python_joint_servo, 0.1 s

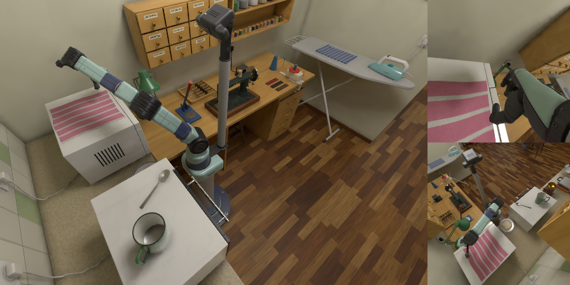R joints 13 32 -68 57 -1 88 58, 298 -478 86, 0 0 -100, -63 -78 0, 28, tips 16 17 106, 16 77 107, 6 43 74, -10 40 66, -21 39 59. Camera 391 637 711, -40 -51 -77, -79 62 0
arm.servo_j([0.224, 0.559, -1.182, 0.999, -0.019, 1.529, 1.009])
arm.gripper.move(0.028)
arm.move_thumb(0.016, 0.017, 0.106)
arm.move_index(0.016, 0.077, 0.107)
arm.move_middle(0.006, 0.043, 0.074)
arm.move_ring(-0.010, 0.040, 0.066)
arm.move_little(-0.021, 0.039, 0.059)

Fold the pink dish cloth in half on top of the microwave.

arm.servo_j([0.320, 0.649, -1.155, 0.927, 0.034, 1.561, 1.072])
arm.move_thumb(0.017, 0.017, 0.106)
arm.move_ring(-0.010, 0.040, 0.067)
